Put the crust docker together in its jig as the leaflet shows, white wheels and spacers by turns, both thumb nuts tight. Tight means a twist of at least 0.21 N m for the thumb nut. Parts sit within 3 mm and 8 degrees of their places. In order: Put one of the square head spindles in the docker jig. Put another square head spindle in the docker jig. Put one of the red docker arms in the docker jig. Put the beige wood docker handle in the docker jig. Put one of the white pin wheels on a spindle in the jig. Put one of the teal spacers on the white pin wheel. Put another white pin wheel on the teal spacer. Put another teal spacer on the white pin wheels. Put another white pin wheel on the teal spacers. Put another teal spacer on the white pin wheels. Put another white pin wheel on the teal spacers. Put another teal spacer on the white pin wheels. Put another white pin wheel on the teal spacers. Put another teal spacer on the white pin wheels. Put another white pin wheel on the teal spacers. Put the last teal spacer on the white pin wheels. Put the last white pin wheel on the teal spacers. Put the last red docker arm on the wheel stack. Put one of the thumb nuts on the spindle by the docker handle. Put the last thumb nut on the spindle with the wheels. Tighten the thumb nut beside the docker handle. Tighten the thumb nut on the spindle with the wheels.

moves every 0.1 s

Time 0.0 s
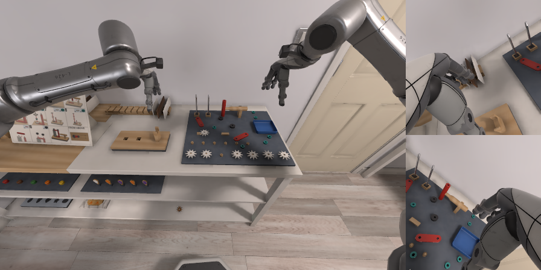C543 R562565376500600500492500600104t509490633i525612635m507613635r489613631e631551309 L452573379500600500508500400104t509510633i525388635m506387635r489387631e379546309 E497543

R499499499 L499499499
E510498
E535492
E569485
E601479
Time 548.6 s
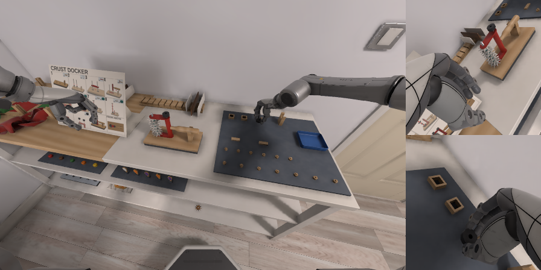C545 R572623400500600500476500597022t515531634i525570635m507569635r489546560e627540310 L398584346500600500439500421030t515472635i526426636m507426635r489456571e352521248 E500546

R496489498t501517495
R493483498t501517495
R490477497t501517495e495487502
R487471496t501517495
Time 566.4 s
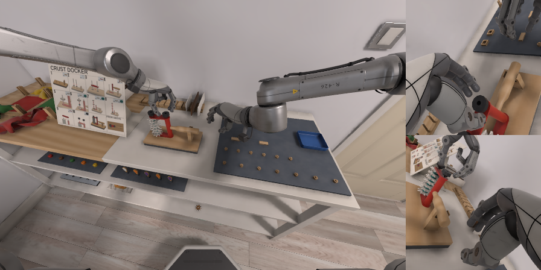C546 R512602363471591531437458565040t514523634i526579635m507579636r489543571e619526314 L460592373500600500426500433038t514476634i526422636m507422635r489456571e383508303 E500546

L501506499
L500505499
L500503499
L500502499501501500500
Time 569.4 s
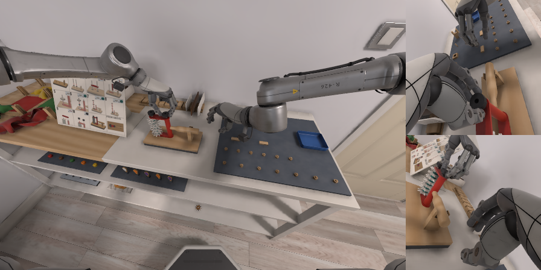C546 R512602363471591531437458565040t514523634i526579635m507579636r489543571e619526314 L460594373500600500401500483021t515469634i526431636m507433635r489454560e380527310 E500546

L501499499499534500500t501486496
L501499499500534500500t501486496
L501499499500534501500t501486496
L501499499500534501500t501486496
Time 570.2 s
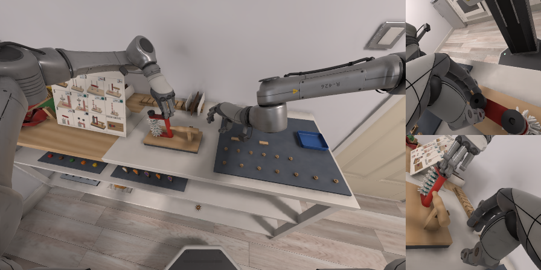C546 R512602363471591531437458565040t514523634i526579635m507579636r489543571e619526314 L461594373502600500436502577021t515469634i526431636m507433635r489454560e400535326 E500546

L501500499501534502500t501486496
L501500499501534502500t501486496
L500499499500534502500t501486496
L499499499500534502500t501486496
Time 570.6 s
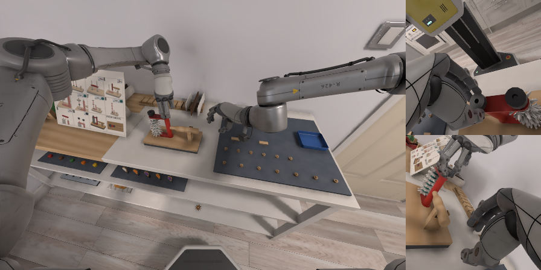C546 R512602363471591531437458565040t514523634i526579635m507579636r489543571e619526314 L461594373502600499480501598021t515469634i526431636m507434635r489454560e412535331 E500546

L500500499501534502500t501486496e530489507
L500499499502534502500t501486496e530478503
L500499499501534501500t501486496e530472501
L499499499501532501500t501486496e525475499
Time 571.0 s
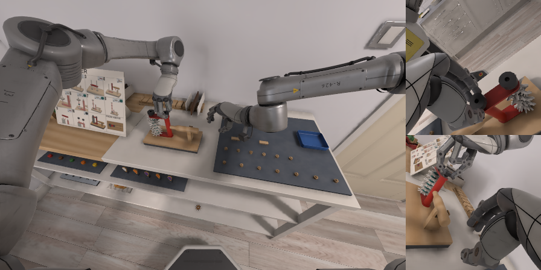C546 R512602363471591531437458565040t514523634i526579635m507579636r489543571e618526314 L461594373501600499529500596021t515469634i526431636m507434635r489454560e422526332 E500546

L499499499501527501500t501486496
L499499499501522501500t501486496
L499499499500516500500t501486496
L499499499500510500500t501486496
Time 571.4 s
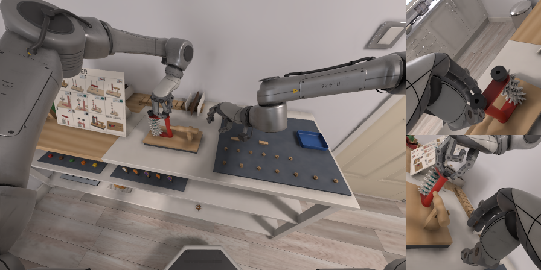C546 R512602363471591531437458565040t514523634i526579635m507579636r489543571e618526314 L461594373500600499559500581021t515470634i526431636m507434635r489454560e426521331 E500546

Lt501486496
Lt501486497m500504499
Lt501486497
Lt501486496
L499500499501503500500t501485496
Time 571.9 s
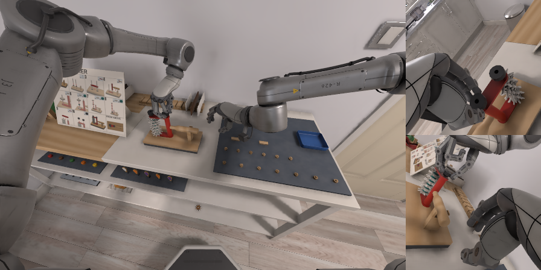C546 R512602363471591531437458565040t514523634i526579635m507579636r489543571e618526314 L461594373500600499562500579021t515470634i526431636m507434635r489454560e426520331 E500546

L499500499501507500500t501485496
L500499498500513500500t501486496
L500499498500518500500t501486496
L499500499500525500500t501486496
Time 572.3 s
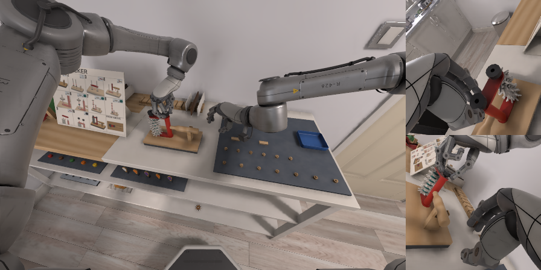C546 R512602363471591531437458565040t514523634i526579635m507579636r489543571e618526314 L461594373500600500574500567021t515470634i526431636m507434635r489454560e427518330 E500546

L499499499500530500500t501486496e503487496
L499499498500533500500t501486496
L499500498501534500500t501486496
L500500499501535500500t501486496i499510497
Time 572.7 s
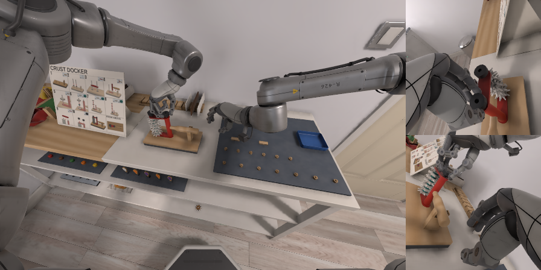C546 R512602363471591531437458565040t514523634i526579635m507579636r489543571e618526314 L460594373500600500596500527021t515470634i526431636m507434635r489454560e426512328 E500546

L500499499500535500500t501486496
L499499498500535500500t501486496
L499500499500534500500t501486496
L499499499501534500500t501486496e484489490
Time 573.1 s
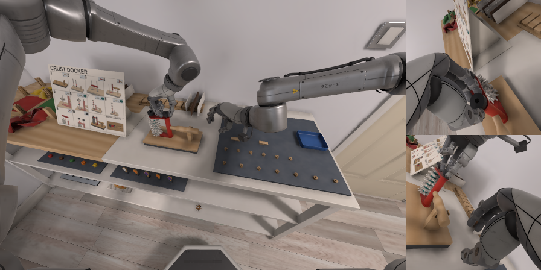C546 R512602363471591531437458565040t514523634i526579635m507579636r489543571e618526314 L460594373500600500597500476021t515469634i526431636m507434635r489454560e421507324 E500546

L500499499501534499500t501486496
L499500498500534499500t501486497
L499499499500535500500t501486497
L499500499500535500500t501486497
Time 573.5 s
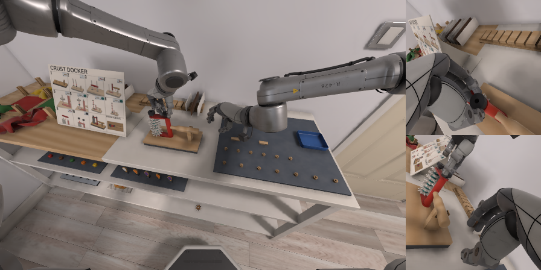C546 R512602363471591531437458565040t514523634i526579635m507579636r489543571e619526314 L460594373500600500573500432021t515469634i526431636m507434635r489454560e411503319 E500546

L499500499500534499500t501486496e473499487
L499500499500534499500t501486496
L499500499501534499500t501486496
L499500499501534499500t501486496
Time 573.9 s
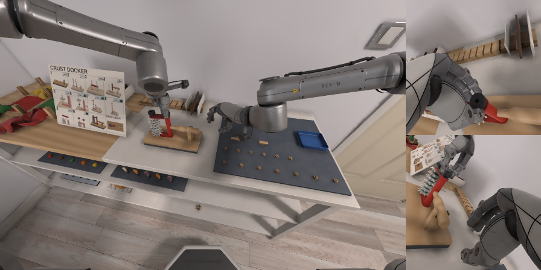C545 R512602363471591531437458565040t514523634i526579635m507579636r489543571e619526314 L460594373500600500531500405021t515469634i526431636m507434635r489454560e399503313 E500546

L499500499500534499500t501486497
L500500499500534499500t501486497
L500500499500534499500t501486497e475512489
L500500499500532499500t501486496m499503499
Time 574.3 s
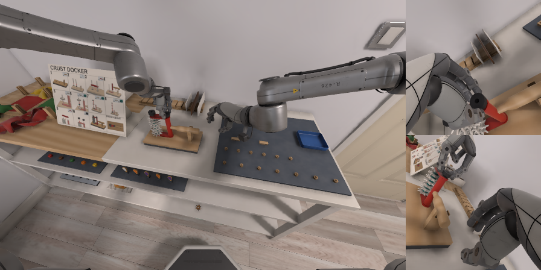C546 R512602363471591531437458565040t514523634i526579635m507579636r489543571e619526314 L461594373500600500482500402021t515469634i526431636m507434635r489454560e388507307 E500546

L499500500500528499500t501486496
L499500500500522499500t501486496
L499500500500516499500t501486496
L500500499500510499500t501486497i498511497
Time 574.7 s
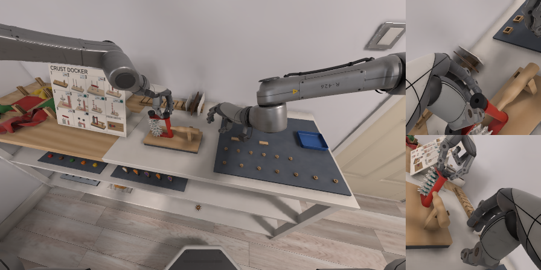C546 R512602363471591531437458565040t514523634i526579635m507579636r489543571e619526314 L460594373500600501450500413021t515469634i526431636m506434635r489454560e381513305 E500546

Lt501486497
Lt501486497
Lt501486496
Lt501486496
Lt500493498i499506498m500502499
Lt500500501i500501500m500501500
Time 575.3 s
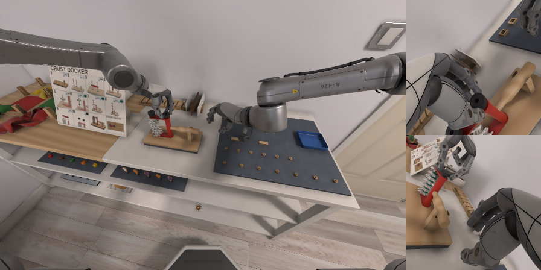C546 R512602363471591531437458565040t514523634i526579635m507579636r489543571e619526314 L460594373501600500447501415021t515469634i526430636m506434635r489454560e380514304 E500546

Lt500501500i500499500m500499500
hold
Lt500500499i500499500m500498500
Lt500501500i500499500m500498500
Lt499504500i500495500m500494500
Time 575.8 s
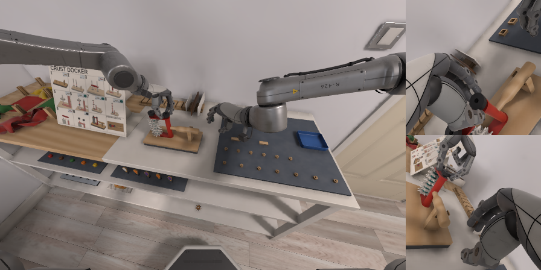C546 R512602363471591531437458565040t514523634i526579635m507579636r489543571e619526314 L460595373501600500447501415026t515472634i526428636m506431635r489454560e380514304 E500546

Lt499507500i499492500m500490500r500502505
Li499493499r500503507
Lt500503499r500502508
Li500499500m501498500r500501506
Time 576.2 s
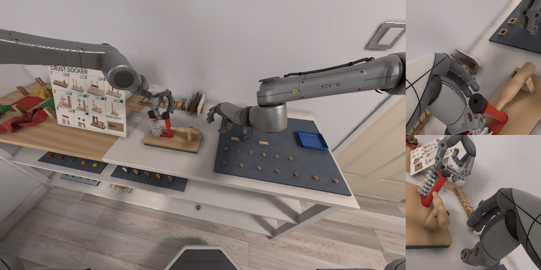C546 R512602363471591531437458565040t514523634i526579635m507579636r489543571e619526314 L460595373501600500447501415040t514478634i525421635m506422635r489456568e380514304 E500546

Lt500499500r500500504
L501498499500497500500
L501498498500490500500i500501500
L501498498500482500500r500500501
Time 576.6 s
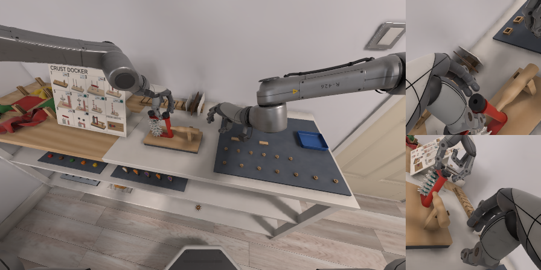C546 R512602363471591531437458565040t514523634i526579635m507579636r489543571e619526314 L460595373501600500455500411039t514477634i526421636m507422635r489456571e381513305 E500546

L501496498500474501500e521480507
L501496499500466501500
L501496499500458501500
L501497499500452501500e543483520
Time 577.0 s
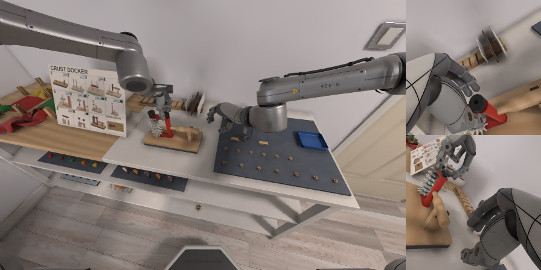C545 R512602363471591531437458565040t514523634i526579635m507579636r489543571e619526314 L460593373501600500506499400039t514477634i526421636m507422635r489456571e391505308 E500546

L501498499500450501500
L501498499500451501500
L501499499500451502500e547498522
L500499499500451502500
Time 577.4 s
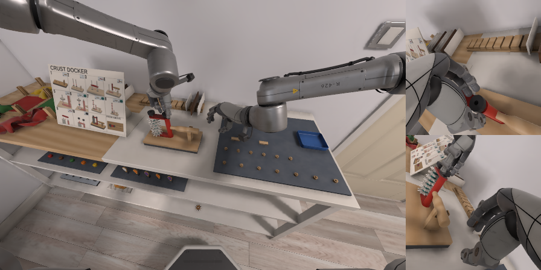C546 R512602363471591531437458565040t514523634i526579635m507579636r489543571e618526314 L460593373502600500563499423039t514477634i526421636m507422635r489456571e408501317 E500546

L500499499500451501500
L500499499499451501500
L500500499499450501500e533516518
L500500498499451501500
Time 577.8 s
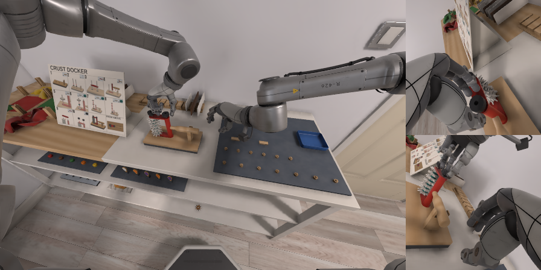C546 R512602363471591531437458565040t514523634i526579635m507579636r489543571e618526314 L460593373500600501600500492039t514477634i526421636m507422635r489456571e422505324 E500546

L500500498499451500500
L500500498499451500500
L499500499499451500500
L499500499500451500500
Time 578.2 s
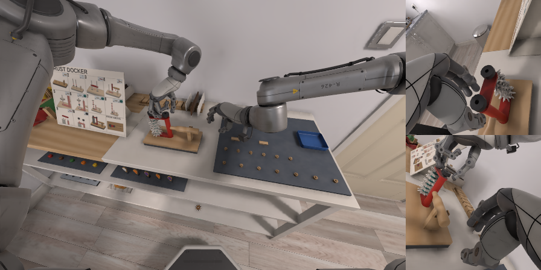C546 R512602363471591531437458565040t514523634i526579635m507579636r489543571e618526314 L461593373499600500581500559039t514477634i526421636m507422635r489456571e427514329 E500546

L499501499500451499500e499523508
L499500499500451499500
L499499499500451499500
L499500499499451499500
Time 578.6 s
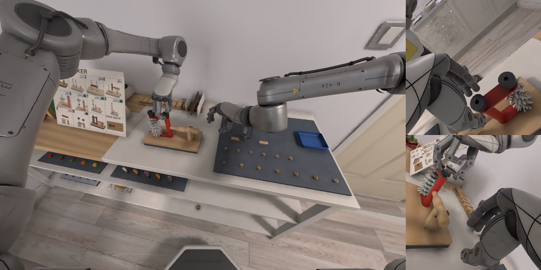C546 R512602363471591531437458565040t514523634i526579635m507579636r489543571e618526314 L461593373499600500523500597039t514477634i526421636m507422635r489456571e424522331 E500546

L499500499499451498500
L499500499500451499500
L498499499500451499500e466503490
L499498499500451498500
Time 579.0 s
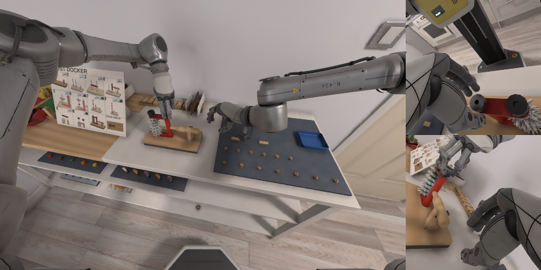C546 R512602363471591531437458565040t514523634i526579635m507579636r489543571e619526314 L461593373499600499454500589039t514477634i526421636m507422635r489456571e412524328 E500546

L499498499501451498500
L499499499501450498500
L499499499501450498500
L499499499500451498500e464487474
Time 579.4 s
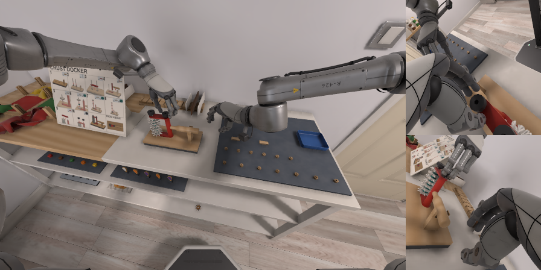C546 R512602363471591531437458565040t514523634i526579635m507579636r489543571e619526314 L461593373499600500407499538039t514477634i526421636m507421635r489456571e395521319 E500546

L500498499501451498500
L500498499501451499500
L500500498501450499500
L500500498501454499500
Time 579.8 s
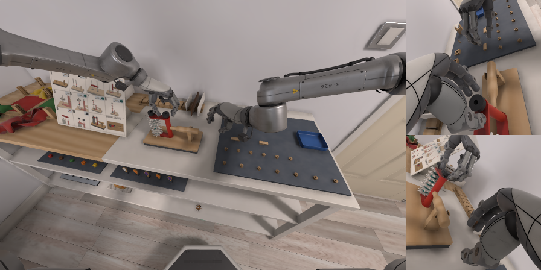C546 R512602363471591531437458565040t514523634i526579635m507579636r489543571e619526314 L461594373499600499405499468039t514477634i526422636m507422635r489456571e386512308 E500546

L500500499501461499500
L500500499501469499500
L500500499501477500500
L500500499501485500500
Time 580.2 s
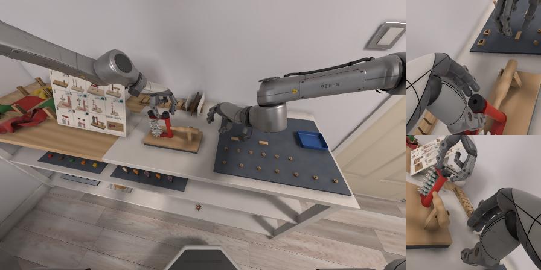C546 R512602363471591531437458565040t514523634i526579635m507579636r489543571e619526314 L460594373501600499426500433039t514477634i526422636m507422635r489456571e390500304 E500546

hold
hold
hold
Lt501496500i500505500m500503500
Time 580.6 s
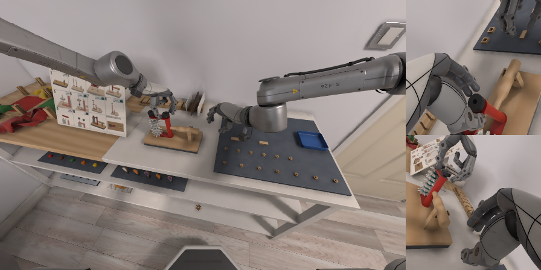C546 R512602363471591531437458565040t514523634i526579635m507579636r489543571e619526314 L461595373501600500428500431039t514477634i526422636m507422635r489456571e392498303 E500546

Lt501495500i500506500m500505500
Lt501495500i500506500
Lt501496500i500506500m500505500
Lt501496500i500506500m500505500
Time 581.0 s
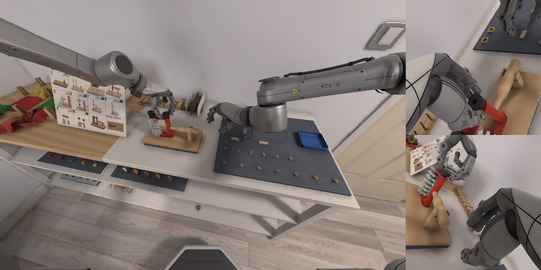C546 R512602363471591531437458565040t514523634i526579635m507579636r489543571e619526314 L461595373501600500428500431027t515471634i526429636m507428635r489456571e391498303 E500546

Lt501496500i500506500m500505500
Lt500501500i500502500m500505500
Lt500499500i500503499m500501500
Lt501493498i499505498m500502499r500500499
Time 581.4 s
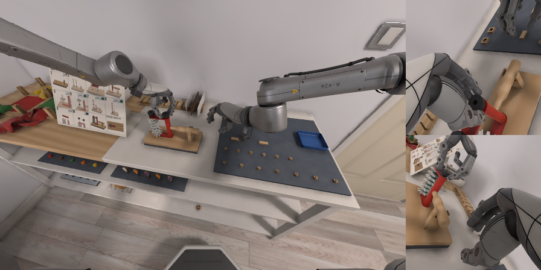C546 R512602363471591531437458565040t514523634i526579635m507579636r489543571e619526314 L461594373501600500428500431025t515472635i526432636m507431636r489456571e391498303 E500546

Lt501486497i499507498m499503498r500500497
Lt502483496i499508498m499506498
Lt501484496m499506498r500500497
L500499499501502500500t501485496i498509498r500500497
